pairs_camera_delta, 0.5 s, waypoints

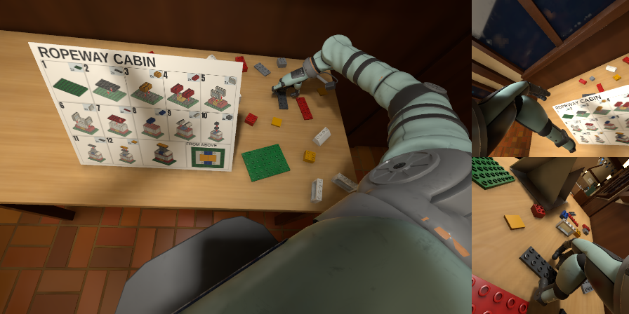R 172 -220 738, -11 42 90, -99 -2 -11, 27, tips 14 12 91, 14 67 91, 5 37 62. L -197 -196 172, -11 41 91, 49 81 -31, 81, tips 13 10 103, 18 -89 104, 3 -90 105. Base. Head -30 55. Camera 1274, 10 -41 -91

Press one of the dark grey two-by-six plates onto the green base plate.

R: position x=-1 y=+3 z=+5 rotation rx=+0.2 ry=+0.1 rz=-0.3 grip=-1 thumb thumb_x=+0 thumb_y=+0 thumb_z=+0 index index_x=+0 index_y=+0 index_z=+0 middle middle_x=+0 middle_y=+0 middle_z=+1 | L: position x=+0 y=+0 z=+0 | base forward=+0 left=+0 turn_left=+0.0 | head pan=+0.1 tilt=-0.1
